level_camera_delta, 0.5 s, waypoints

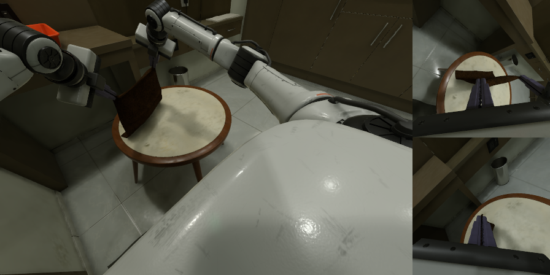R -239 269 685, -40 73 55, 88 48 1, 4. L -321 269 428, -15 74 66, 19 -63 75, 3. Camera 977, 0 75 66, 100 0 0

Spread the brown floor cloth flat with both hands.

R576589478468509485496 L577589477492499482497
